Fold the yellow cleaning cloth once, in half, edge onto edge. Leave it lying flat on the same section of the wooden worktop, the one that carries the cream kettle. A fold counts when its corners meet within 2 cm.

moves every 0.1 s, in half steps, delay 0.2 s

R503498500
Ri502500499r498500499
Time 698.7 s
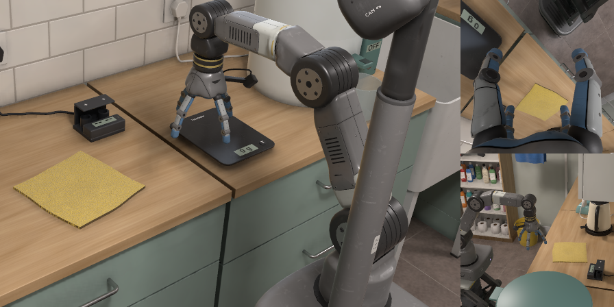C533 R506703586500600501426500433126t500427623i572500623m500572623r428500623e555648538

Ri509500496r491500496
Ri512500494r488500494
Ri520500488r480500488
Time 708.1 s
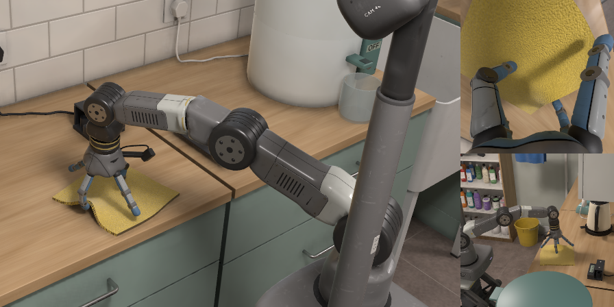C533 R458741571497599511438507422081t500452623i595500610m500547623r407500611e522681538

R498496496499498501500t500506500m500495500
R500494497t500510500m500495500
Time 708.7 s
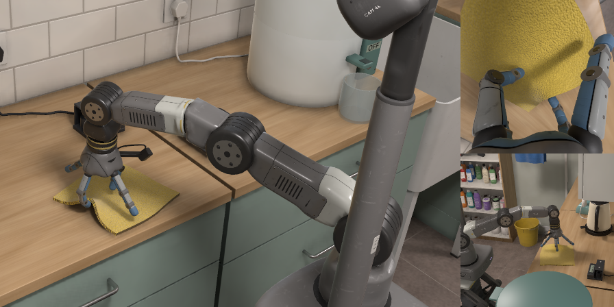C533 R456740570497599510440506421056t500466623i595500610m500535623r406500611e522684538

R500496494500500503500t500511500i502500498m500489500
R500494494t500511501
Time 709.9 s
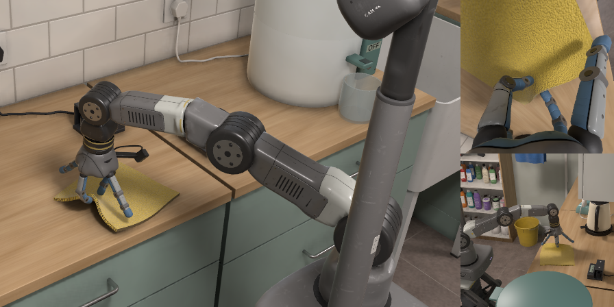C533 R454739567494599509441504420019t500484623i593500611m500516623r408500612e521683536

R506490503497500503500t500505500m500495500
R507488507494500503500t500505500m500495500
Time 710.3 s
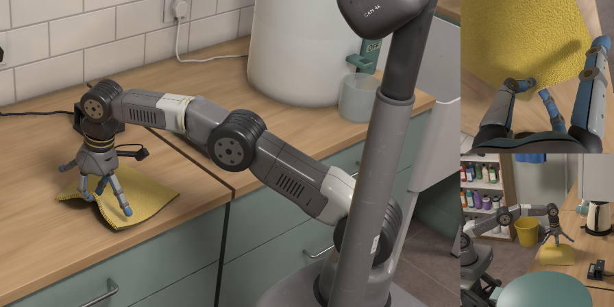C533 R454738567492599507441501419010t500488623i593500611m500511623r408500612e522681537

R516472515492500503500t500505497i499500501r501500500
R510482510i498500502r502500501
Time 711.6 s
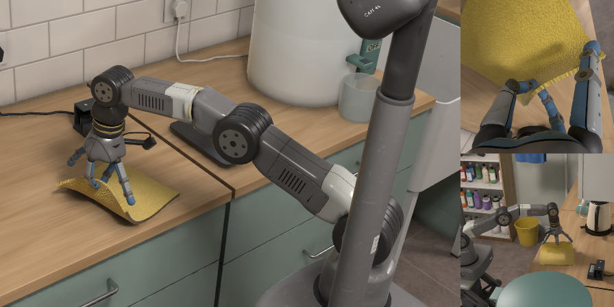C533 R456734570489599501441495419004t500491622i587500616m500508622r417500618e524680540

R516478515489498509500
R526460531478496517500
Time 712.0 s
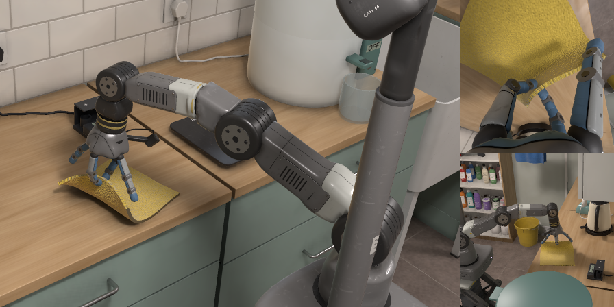C533 R458731572485599496443488419004t500491622i589500615m500508622r417500618e526678541

R536474549478500517500
R539486554478500517500m500494497
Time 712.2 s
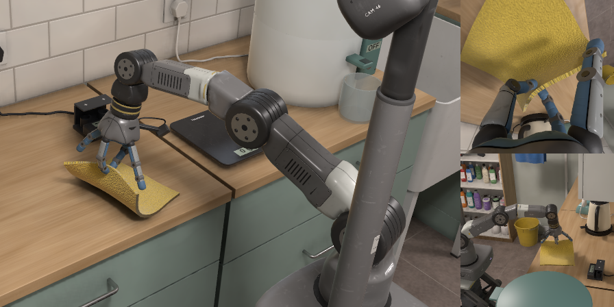C533 R462726578476596484445474421004t500491622i589500615m500508622r417500618e532674547

R541504556478502517500
R539516552478502517500
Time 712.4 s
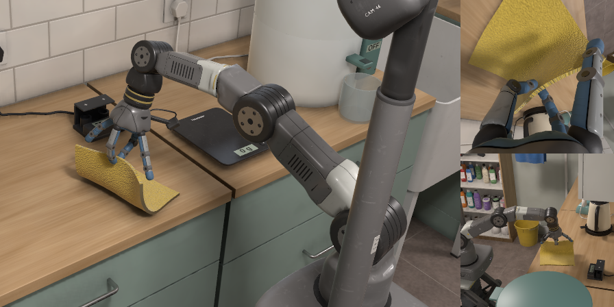C533 R465725582472593479446466423004t500492622i589500615m500509623r417500618e533674550

R536528546480502515500
R531532540485502513500
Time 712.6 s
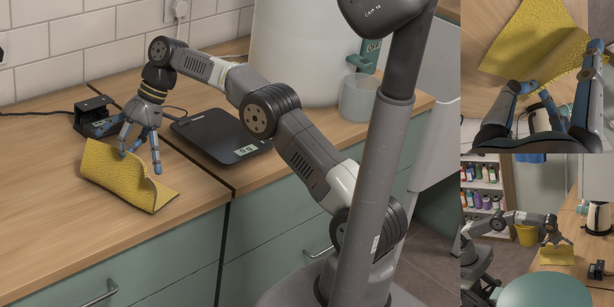C533 R469726588465589471448456427004t500492622i589500615m500509623r417500618e536676555

R525534532487502510500
R520534525492500506500
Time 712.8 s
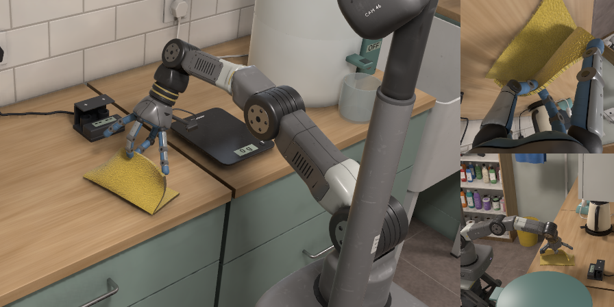C533 R472729593461585465450448430004t500492622i589500615m500509623r417500618e539679560

R517532519496500504500m500492496
R514528514500502503500
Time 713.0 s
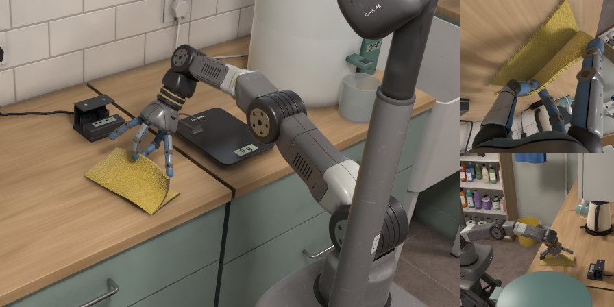C533 R474733596458582462452444433004t500493622i589500615m500510623r417500618e541683563

R510524510
R507520507500502500500
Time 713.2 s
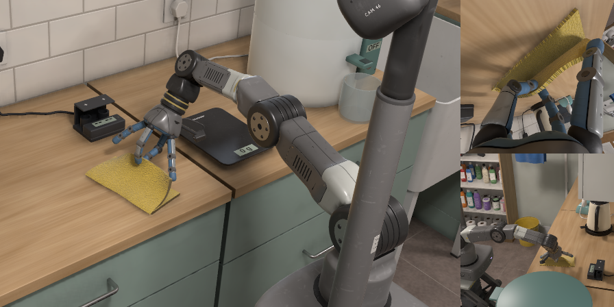C533 R476737598457581461453442433004t500493622i589500615m500510623r417500618e541687565

R506518506499502499500
R507516504
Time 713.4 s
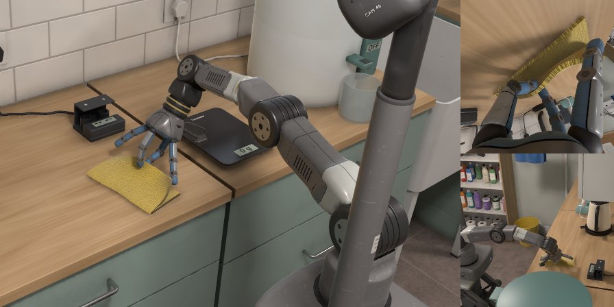C533 R477739599456581461452443434004t500492622i589500615m500510623r417500618e542687566

R504508501t500504498
hold
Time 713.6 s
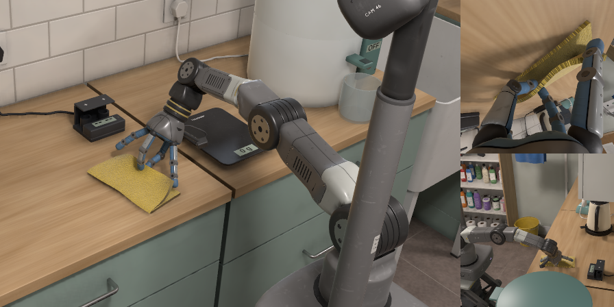C533 R477742600456581461451442434005t500491623i589500615m500510623r417500618e542689567

R501498499
hold
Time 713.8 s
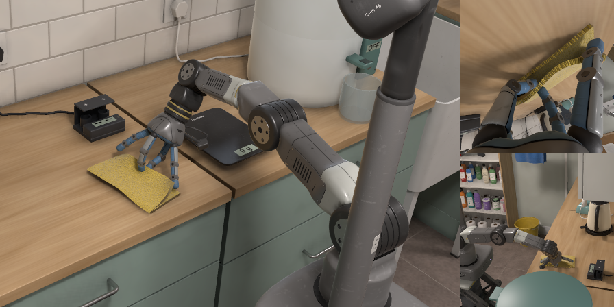C533 R477742600456581461451442434005t500491623i589500615m500510623r417500618e542689567

hold
hold
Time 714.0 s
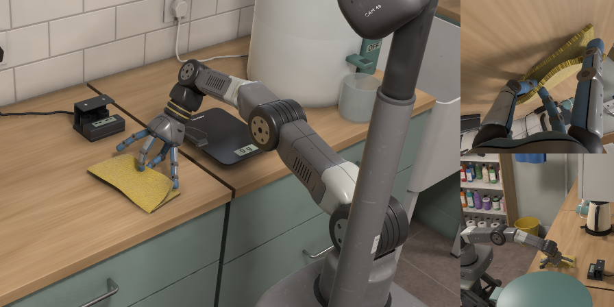C533 R477742600456581461451442434005t500491623i589500615m500510623r417500618e542690567

hold
hold
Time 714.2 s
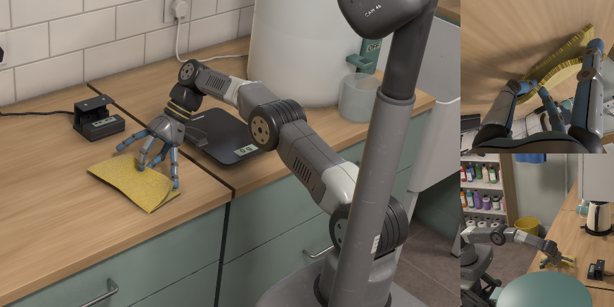C533 R477742600456581461451442434005t500491623i589500615m500510623r417500618e542690567

R501498499501500499500
R503496500507500496500t500503498i501500499m500494497r498500499
R504492501514500491500t500499499i504500497m500499499r493500495
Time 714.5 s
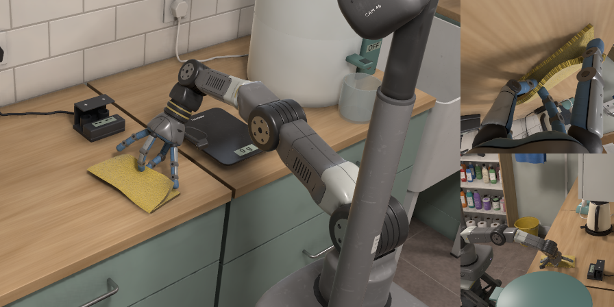C533 R477742600456581461451442434005t500491623i589500615m500510623r417500618e542690567

R506488503521500487500t500485500i506500495m500514500r489500492
R507486504527500484500t500494500i507500494m500506500r489500492
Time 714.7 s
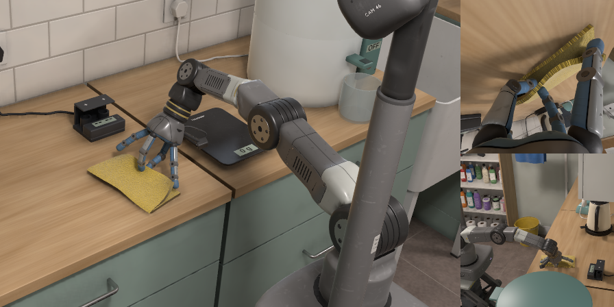C533 R477742600458583464450446432006t500490623i588500615m500510623r416500618e542689566

R509478508527500484500t500485500i506500495m500518500
R512468511525500485500t500496500i503500497m500506500r496500496
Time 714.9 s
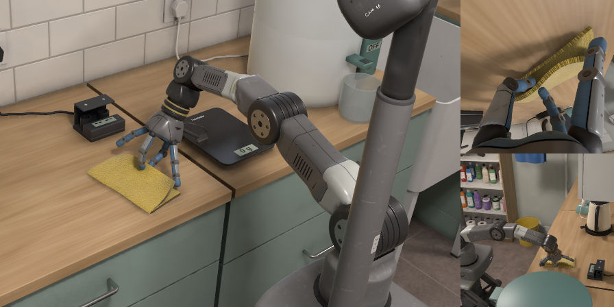C533 R478741601463588471447455428017t500483623i591500613m500514623r410500613e541685564

R513450515525502488500t500486500i503500497m500516500
R513432515525502488500t500487500i502500498m500514500r499500499
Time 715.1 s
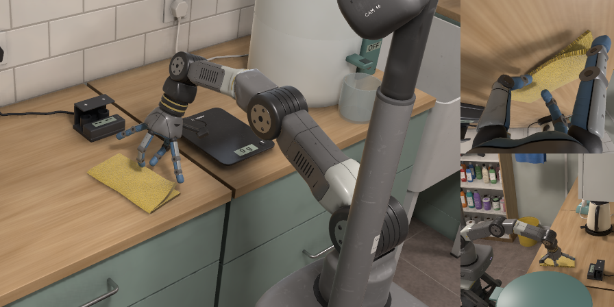C533 R479739602468593480445465424029t500478623i594500611m500521623r405500610e541680562

R513418512522500488500
R510412510520500491500
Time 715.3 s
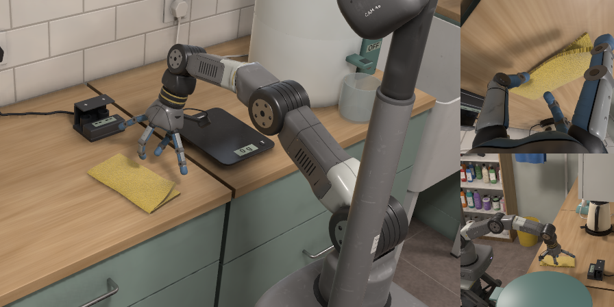C533 R480733604472596489443475422042t500472624i595500610m500527623r405500609e541676559

R507424507515500493500
R504444501513500495500
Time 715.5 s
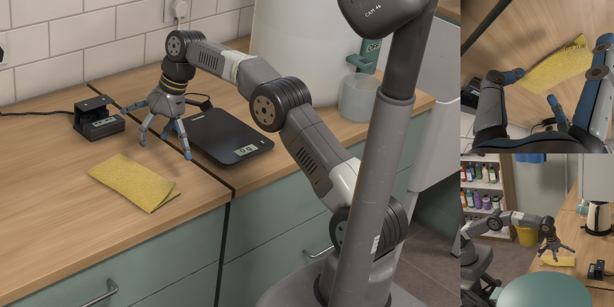C533 R481724606477597497442484420057t500464623i596500609m500535623r404500608e541673557

R503470500
hold
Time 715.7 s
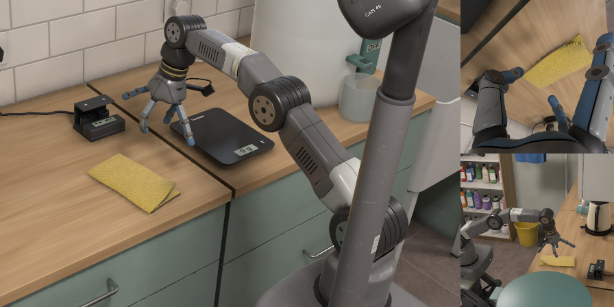C533 R482715607479598504442491419059t500463623i596500609m500536623r404500608e540672556

hold
hold
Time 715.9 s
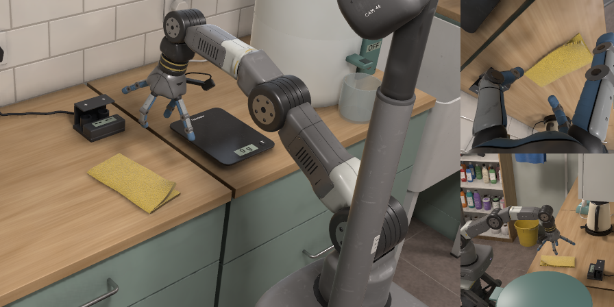C533 R482714607479598505442492419060t500463623i596500609m500536623r404500608e540671556

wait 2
R503498497
hold
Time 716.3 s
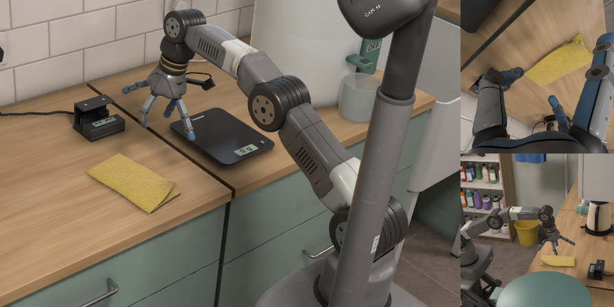C533 R482714607479598504442491419060t500463623i596500609m500536623r404500608e540672556

hold
hold
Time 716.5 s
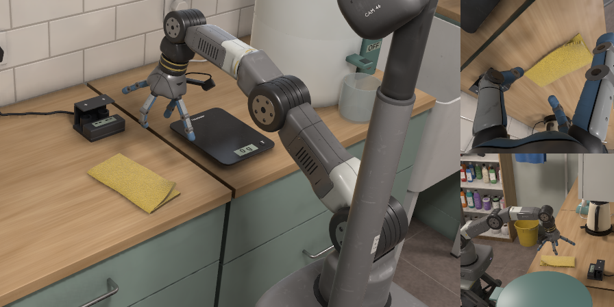C533 R482714607479598504442491419060t500463623i596500609m500536623r404500608e540671556

R514512488498498493500
R525528477498498484500
R536538465498498482500
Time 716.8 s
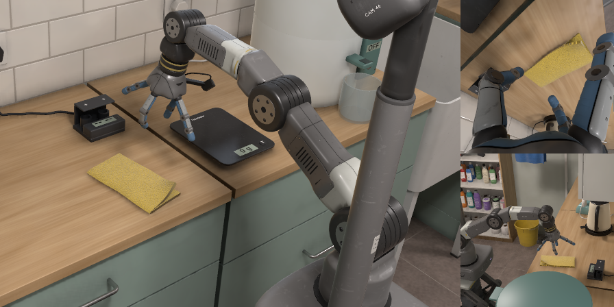C533 R482714606479598504442491419060t500463623i596500609m500536623r404500608e540671555

R542544457495498482500
R546548455495498482500
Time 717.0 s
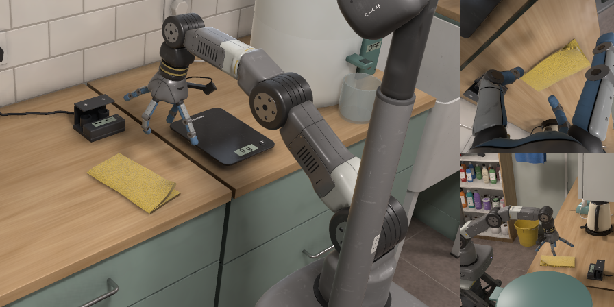C533 R484717604485599503442494419060t500463623i596500609m500536623r404500608e541669554

R543552458497498483500
R535550467497498489500
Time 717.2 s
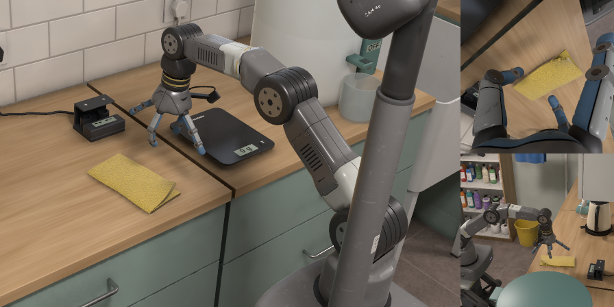C533 R488723599492600502442497418060t500463623i596500609m500536623r404500608e542664551

R525548477
R517542488
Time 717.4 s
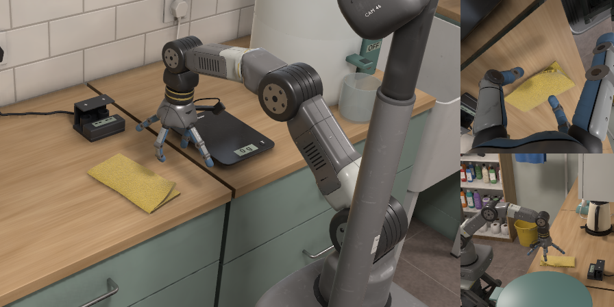C533 R493728595498600501443499418060t500463623i596500609m500536623r404500608e544661548

R511536497
R511530500
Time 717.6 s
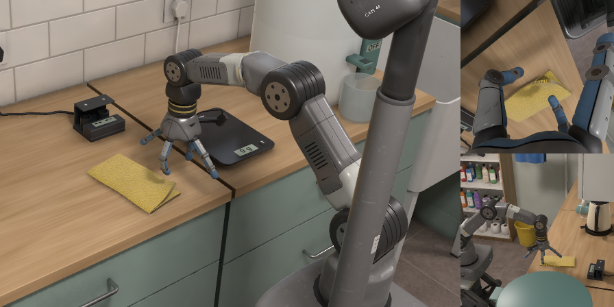C533 R496734592500600500443500418060t500463623i596500609m500536623r404500608e544660547

R513526501
R510518501
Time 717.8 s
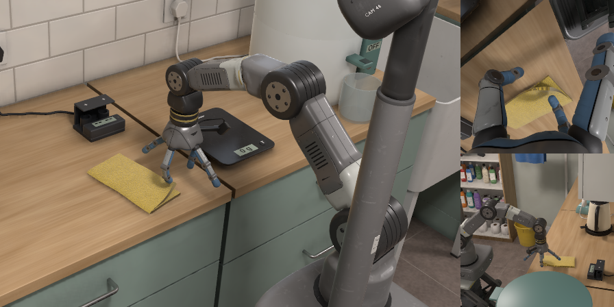C533 R497738592500600500443500418060t500463623i596500609m500536623r404500608e544660548

R508512500
R506506500
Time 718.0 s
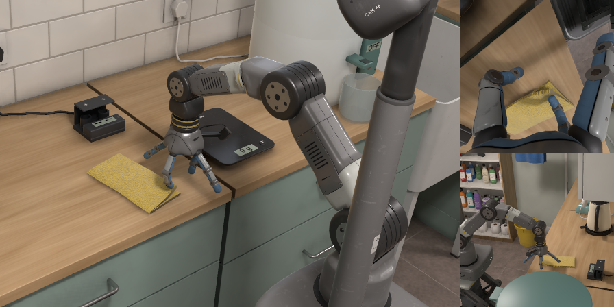C533 R498742592500600500443500418060t500463623i596500609m500536623r404500608e544660548

R504498501
R503484503
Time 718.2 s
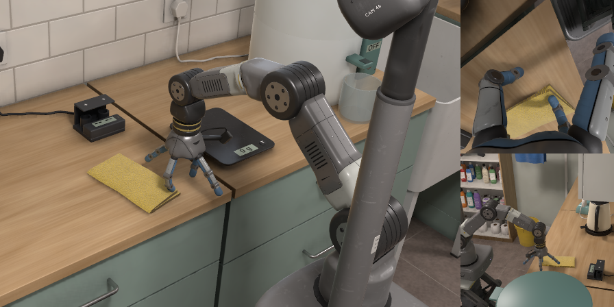C533 R498743592500600500443500418060t500463623i596500609m500536623r404500608e544660548

R501468501
R497442506
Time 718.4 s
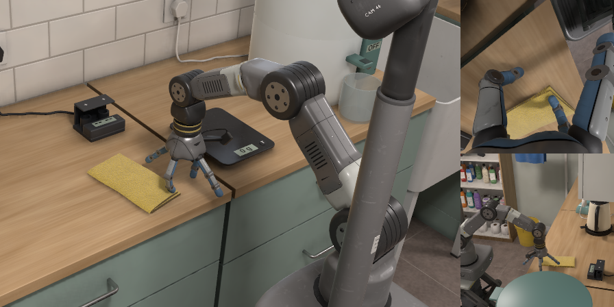C533 R498743592500600500443500418060t500463623i596500609m500537623r404500608e544660548

R492420511
R485410522
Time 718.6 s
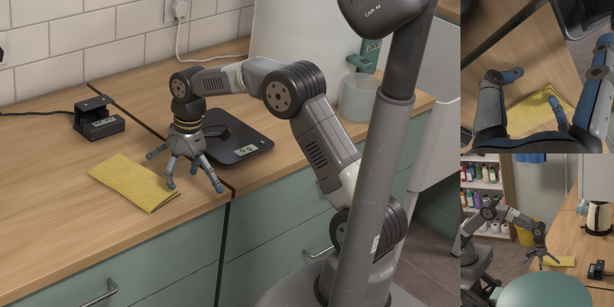C533 R498740592500600500443500418060t500463623i596500609m500537623r404500608e545660548

R478412529
R479430524
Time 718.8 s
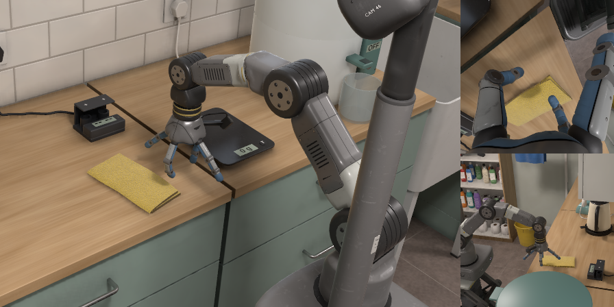C533 R497732594500600500443500418060t500463623i596500609m500537623r404500608e545659548

R485450519
R493474510
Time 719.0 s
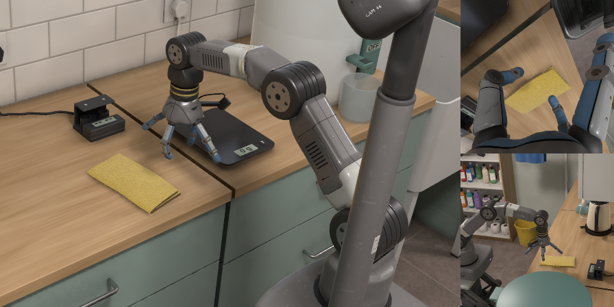C533 R495722597500600500443500418060t500463623i596500609m500537623r404500608e544661549

hold
hold
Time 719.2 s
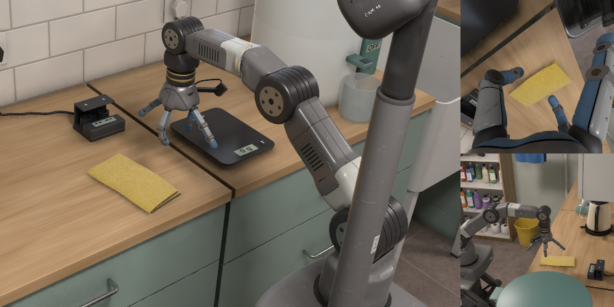C533 R493717599500600500443500418060t500463623i596500609m500537623r404500608e542665551

hold
hold
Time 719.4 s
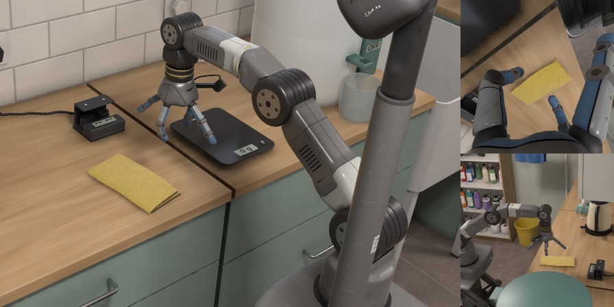C533 R493716599500600500443500418060t500463623i596500609m500537623r404500608e541666552

hold
hold
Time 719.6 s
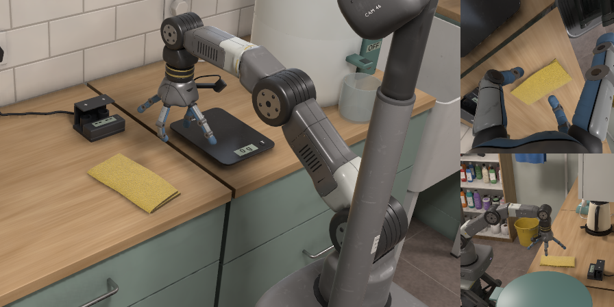C533 R493716599500600500443500418060t500463623i596500609m500537623r404500608e541666552

hold
hold
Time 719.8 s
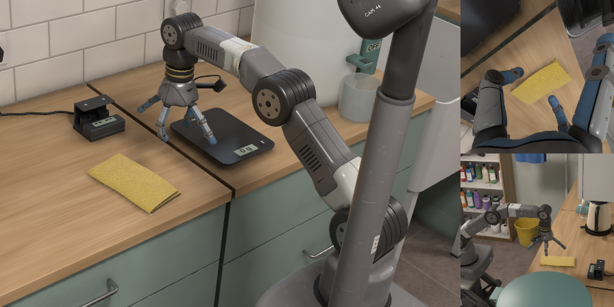C533 R493716599500600500443500418060t500463623i596500609m500537623r404500608e541666552

hold
hold
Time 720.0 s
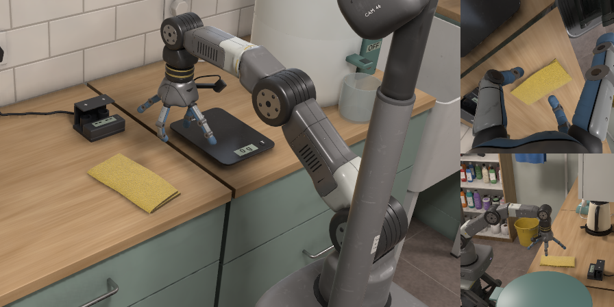C533 R493716599500600500443500418060t500463623i596500609m500537623r404500608e541666552

done
